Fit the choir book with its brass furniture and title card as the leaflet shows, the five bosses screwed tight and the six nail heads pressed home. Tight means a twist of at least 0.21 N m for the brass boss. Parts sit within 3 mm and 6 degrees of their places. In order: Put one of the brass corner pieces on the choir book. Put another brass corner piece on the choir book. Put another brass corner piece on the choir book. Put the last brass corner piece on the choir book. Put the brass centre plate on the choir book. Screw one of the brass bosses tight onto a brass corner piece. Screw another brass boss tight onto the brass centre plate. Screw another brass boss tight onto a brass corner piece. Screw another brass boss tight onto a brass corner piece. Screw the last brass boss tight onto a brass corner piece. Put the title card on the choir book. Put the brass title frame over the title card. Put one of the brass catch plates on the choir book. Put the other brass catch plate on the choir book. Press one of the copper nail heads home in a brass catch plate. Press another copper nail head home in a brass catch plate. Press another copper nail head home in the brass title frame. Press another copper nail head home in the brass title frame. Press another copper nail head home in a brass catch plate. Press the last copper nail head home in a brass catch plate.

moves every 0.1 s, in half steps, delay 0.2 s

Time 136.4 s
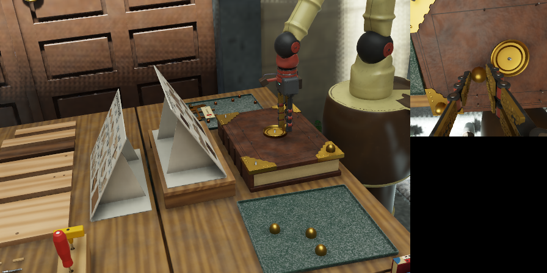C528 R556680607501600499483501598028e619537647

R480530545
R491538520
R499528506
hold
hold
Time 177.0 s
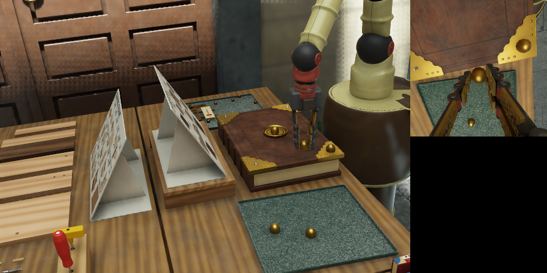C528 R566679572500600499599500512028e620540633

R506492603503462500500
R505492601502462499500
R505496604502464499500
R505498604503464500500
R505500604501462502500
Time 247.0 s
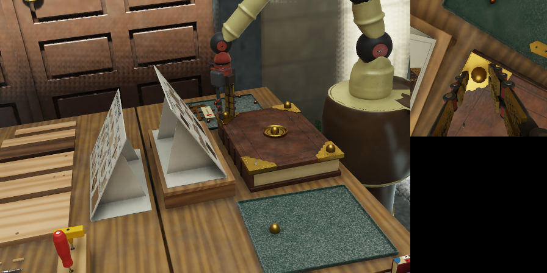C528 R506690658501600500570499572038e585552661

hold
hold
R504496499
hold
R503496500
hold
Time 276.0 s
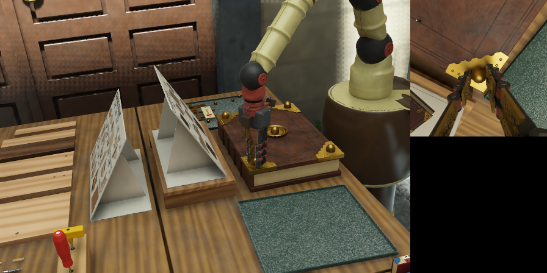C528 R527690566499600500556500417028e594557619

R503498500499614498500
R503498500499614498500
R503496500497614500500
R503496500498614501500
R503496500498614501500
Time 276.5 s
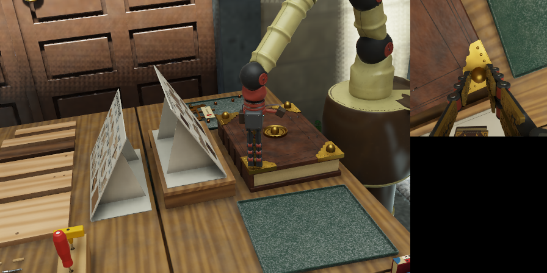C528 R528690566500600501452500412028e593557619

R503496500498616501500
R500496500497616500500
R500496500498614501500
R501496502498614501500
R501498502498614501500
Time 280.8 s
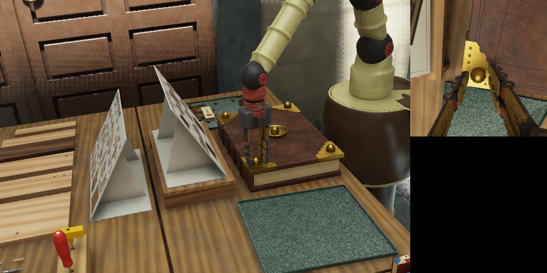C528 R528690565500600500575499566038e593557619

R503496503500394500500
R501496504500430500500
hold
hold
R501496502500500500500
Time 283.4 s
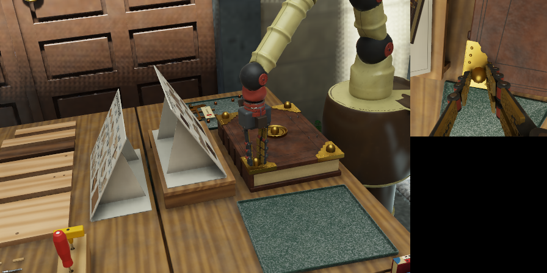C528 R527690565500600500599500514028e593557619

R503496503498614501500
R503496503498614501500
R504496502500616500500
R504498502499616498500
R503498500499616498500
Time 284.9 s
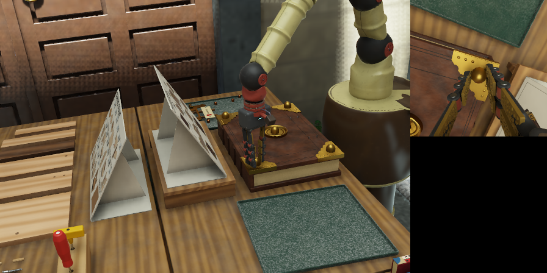C528 R528690566500600501407500464028e593557619

R501498502498616501500
R501498502500608500500
R501498502500570500500
R501498502500528500500
hold
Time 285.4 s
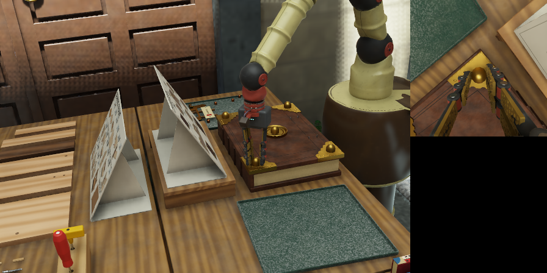C528 R528690566500600500418500557028e593557619

hold
hold
R500498503500500500515
R500498503500500500510
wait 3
Re491496492
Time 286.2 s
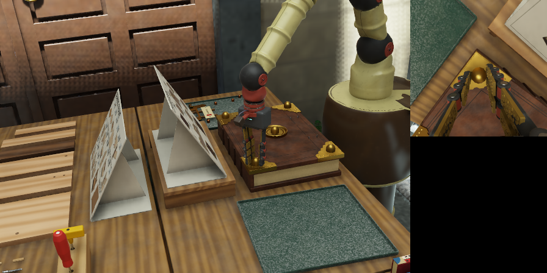C528 R528691565500600500421500561033e593558619

R503494503498492501500
R503496503500456500500
R503496503500414500500
R503496503500390500500
R501494502500386500500
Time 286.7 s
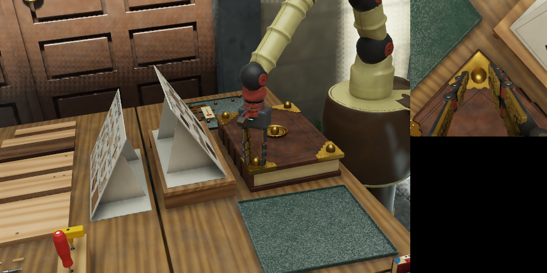C528 R528690566500600500403500526038e593557618

R501494502500386500500
R500496503500386500500
R501496504500386500500
R501496504500386500500
R501496504500386500500
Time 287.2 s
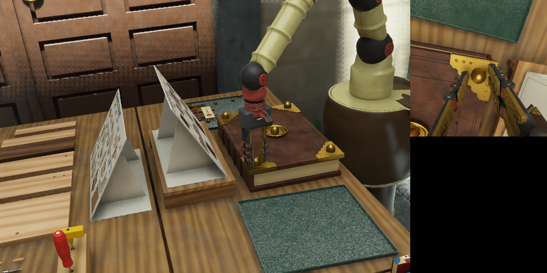C528 R528690566499600500426500432038e593557618

R501496502500386500500
R501496502500386500500
R501496502500386500500
R501496504500386500500
R500496503500384500500
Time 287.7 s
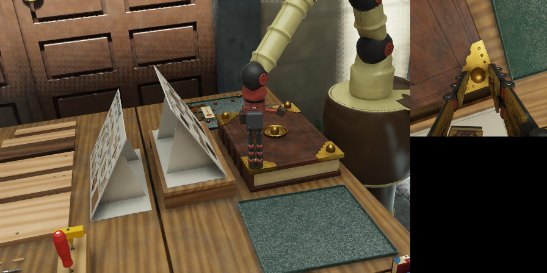C528 R528690565499600500508500400038e593557618

R501496504500384500500
R501496504500386500500
R501496504500386500500
R501496502500386500500
R501498502500386500500
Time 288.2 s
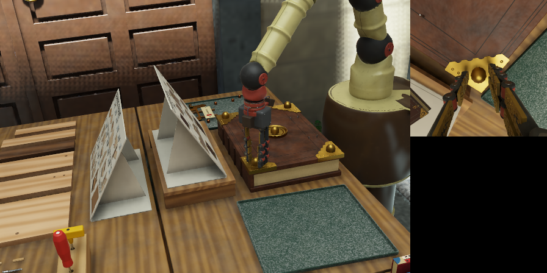C528 R527690566500600500589500454038e593557619

R501498502500386500500
R501498504500386500500
R501496504500386500500
R503496503500386500500
R501496502500386500500
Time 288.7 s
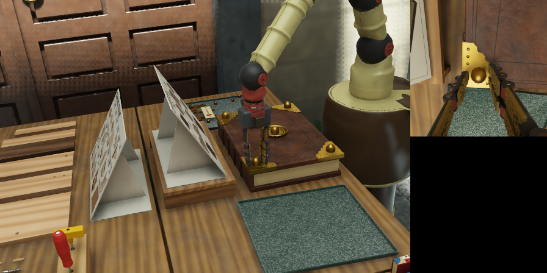C528 R528690566501600500581499559038e593557619

R501496502498386501500
R501496502498392501500
R503496503500430500500
R503496503500472500500
hold
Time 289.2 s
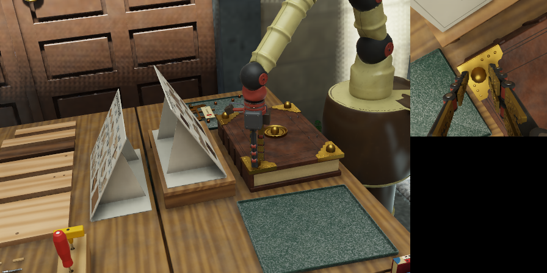C528 R528690565500600500515500599038e593557619

hold
R500496503500500500480
hold
hold
hold
hold
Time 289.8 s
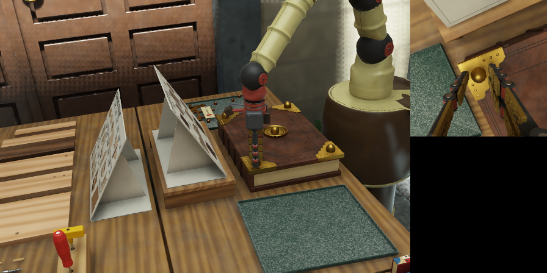C528 R528690565500600500513500599037e593557619

hold
hold
hold
hold
hold
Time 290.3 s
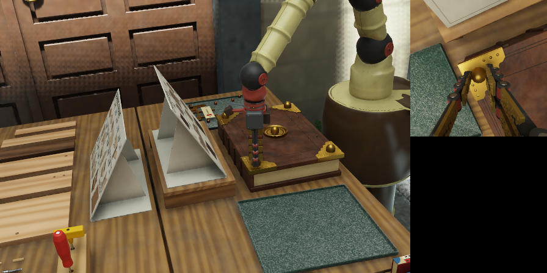C528 R528690565500600500513500599028e593557619

R503496503500508500500
R503496503500546500500
R501496502500588500500
R501496502500612500500
R501496502500616500500
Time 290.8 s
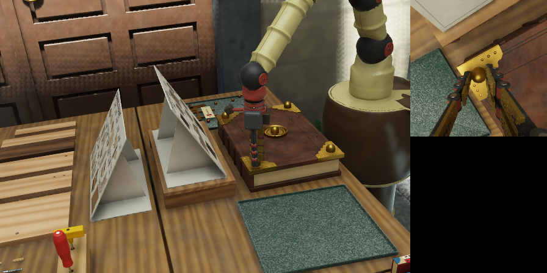C528 R528690565500600500542500591028e593557619

R501496502500616500500
R501496502500616500500
R501496502498616501500
R501496502498616501500
R501498502498618501500
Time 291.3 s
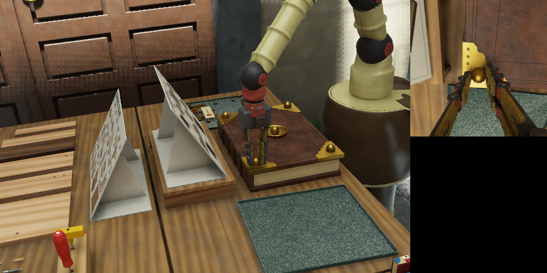C528 R527690565500600500599500512028e593557618

R503498503498618501500
R503498503498616501500
R503498503500616500500
R501496502500616500500
R501496502500616500500
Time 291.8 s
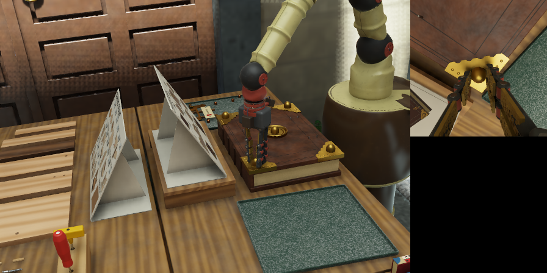C528 R527690566500600500562500421028e593557619

R501496502500618500500
R501496502500610500500
R501496502498572501500
R501496502498532501500
hold
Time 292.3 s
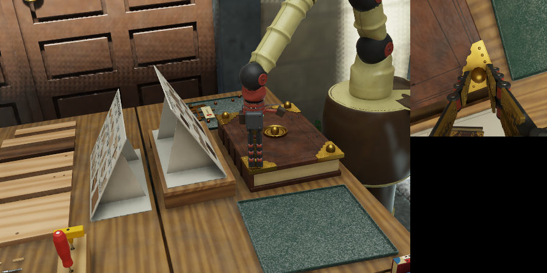C528 R527690566500600500477500403029e593557618

hold
R503496500499528498500
R503496500499550498500
R502496499500542500500
R502496499498518501500
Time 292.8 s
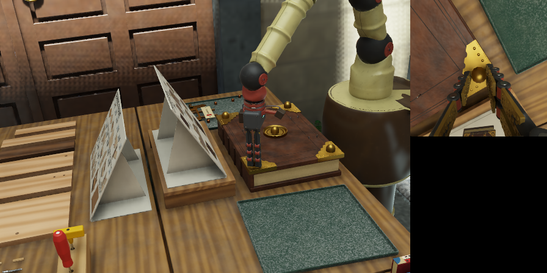C528 R528690566500600501458501409029e593557618

hold
hold
R500496500497528500500
R500496500497550500500
R500496500498542501500
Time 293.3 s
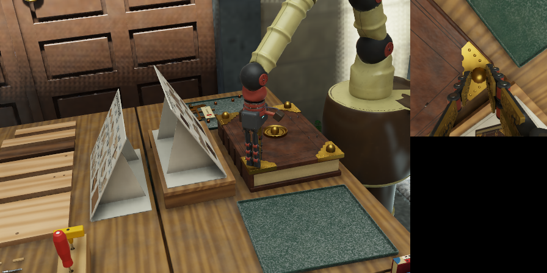C528 R528690566500600501441501419028e593557618

R498496501498518501500
hold
hold
R500496503498500501514
hold
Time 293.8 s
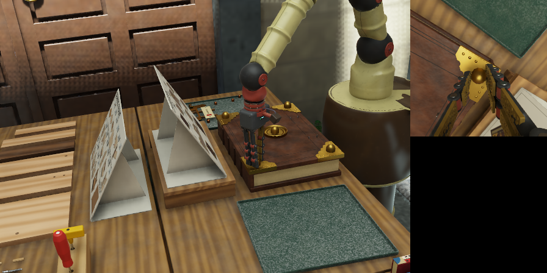C528 R528690565500600500431500428028e593557618

hold
hold
hold
hold
hold
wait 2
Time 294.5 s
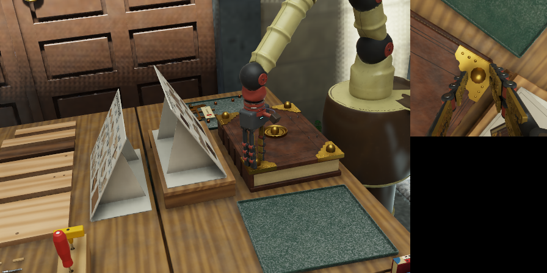C528 R528690566500600500431500428042e593557619

hold
R500472503
R499444506
R495418522
R491418546500500500505
R481444578500506500500
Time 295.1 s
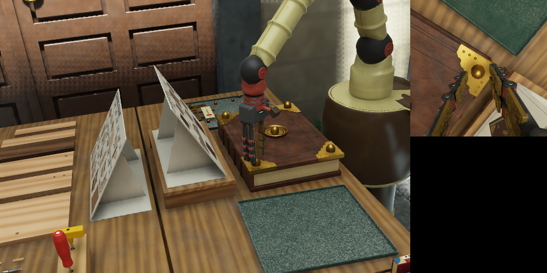C528 R527681567499600500431499427042e596553622

R474476598502510499508
R472498608502514499500
R472500608502514499500
R473500610500514500500
R474498611501514502500
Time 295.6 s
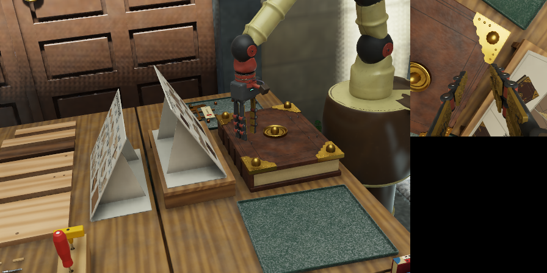C528 R520675592500600500424500434050e597547634

R475496608501514502500
R476498607503514500500
R473500607502514499500
R472502608502512499500
R470500609501512502500
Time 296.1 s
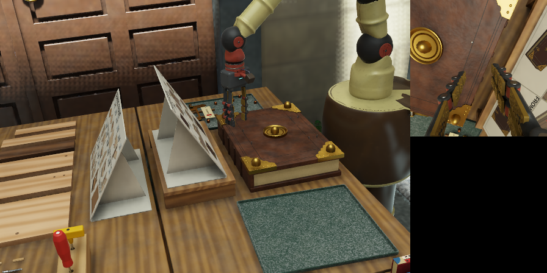C528 R514675617500600499418500443050e596545645

R472498611501514502500
R473498612503514500500
R474498614503514500500
R472500611503514500500
R472498608501514502500
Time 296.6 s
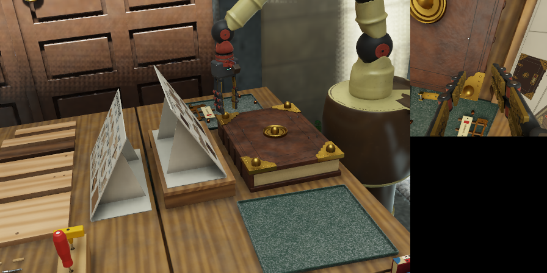C528 R507675645500600499411500453050e592546656

R474500604501514502500
R476500604501514502500
R475498605503514500500
R475498608503512500500
R473500607503512500500
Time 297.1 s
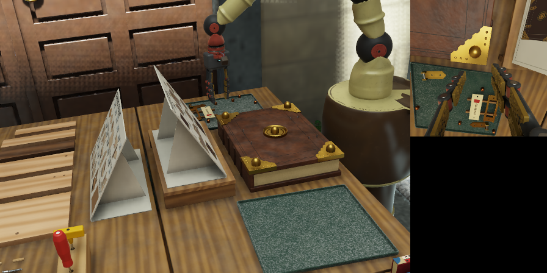C528 R499676675500600499406500466050e587548667

R474500604501514502500
R474506601501514502500
R473516600501514502500
R472538592503512500500
R474558583503510500500
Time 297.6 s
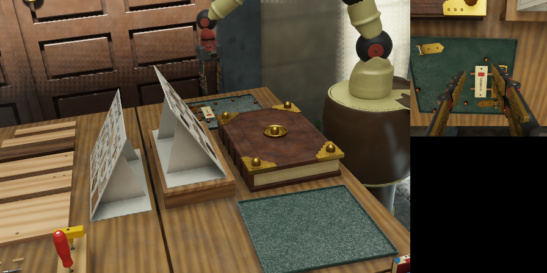C528 R492679701500600499403500477050e581554679

R479572563
R484572544
R492564519
R501552504
R505530496
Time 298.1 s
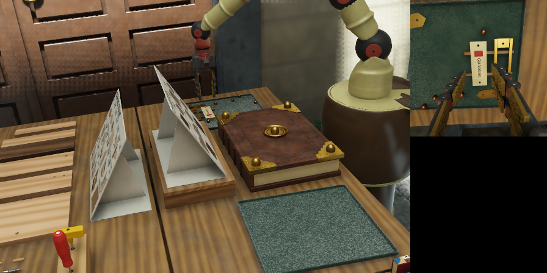C528 R487695714501600500402501480050e570567688

hold
hold
hold
hold
hold
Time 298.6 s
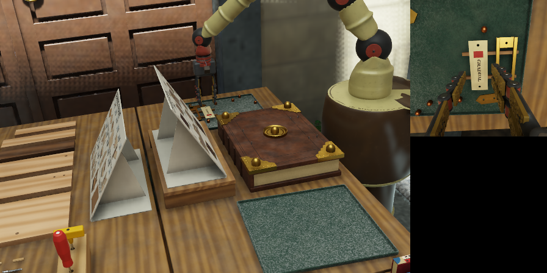C528 R487699714500600500402500480050e569568688

hold
R503496495
hold
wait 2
R503512497
R503526497
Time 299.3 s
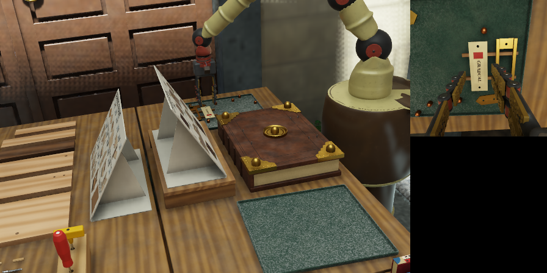C528 R487699713500600500402500480050e569568688

R503536497
R502532499
R503534497500502500500
R504530499
R503518500
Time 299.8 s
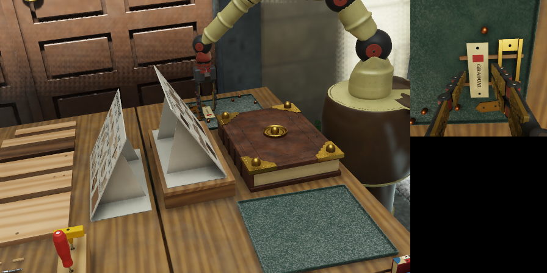C528 R487709713500600500402500481050e566573689

hold
hold
hold
hold
R503496497500500500489
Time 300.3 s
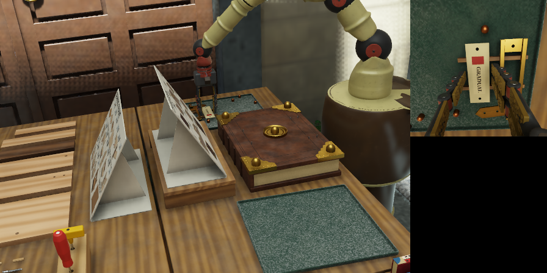C528 R487710713500600500402500481050e565574689

hold
hold
hold
R503496500
hold
hold
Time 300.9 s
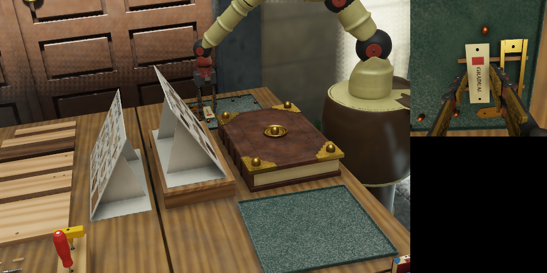C528 R487710713500600500402500481041e565574689

R502496499500500500497
hold
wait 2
R504472499
R504446499
R503414500
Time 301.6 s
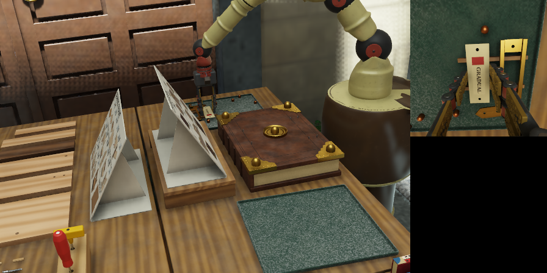C528 R487708713500600500402500481041e566574689

R506402498
R504392499
R503394495500498500500
R511410476
R521432450
